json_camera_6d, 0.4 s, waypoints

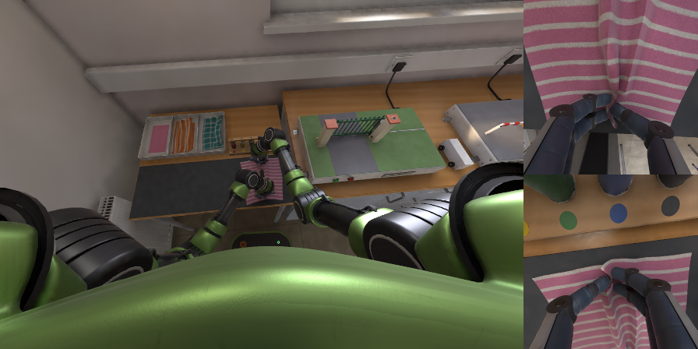R -12 -72 973, 0 40 92, 100 -6 2, 2, tips 0 -10 145, 12 9 147, -12 9 147. L 13 102 898, 0 40 91, 100 -6 3, 0, tips 0 6 142, 12 -8 145, -12 -8 144. Base. Head -3 66. Camera 877, 0 -41 -91
{"right": {"position": [-0.012, -0.072, 0.973], "rotation": [-0.066, -0.914, 0.401, 0.998, -0.062, 0.022], "gripper": 0.002, "thumb": [0.000, -0.010, 0.145], "index": [0.012, 0.009, 0.147], "middle": [-0.012, 0.009, 0.147]}, "left": {"position": [0.013, 0.102, 0.898], "rotation": [-0.069, -0.912, 0.403, 0.998, -0.063, 0.028], "gripper": 0.000, "thumb": [0.000, 0.006, 0.142], "index": [0.012, -0.008, 0.145], "middle": [-0.012, -0.008, 0.144]}, "base": [0.000, 0.000, 0.000], "head": [-0.054, 1.152]}

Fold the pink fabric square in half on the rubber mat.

{"right": {"position": [-0.012, -0.071, 0.975], "rotation": [-0.066, -0.913, 0.402, 0.998, -0.063, 0.022], "gripper": 0.001, "thumb": [0.000, -0.004, 0.146], "index": [0.012, 0.004, 0.147], "middle": [-0.012, 0.002, 0.146]}, "left": {"position": [0.013, 0.103, 0.899], "rotation": [-0.069, -0.912, 0.404, 0.998, -0.063, 0.028], "gripper": 0.000, "thumb": [0.000, 0.000, 0.140], "index": [0.012, -0.002, 0.143], "middle": [-0.012, -0.003, 0.143]}, "base": [0.000, 0.000, 0.000], "head": [-0.055, 1.150]}
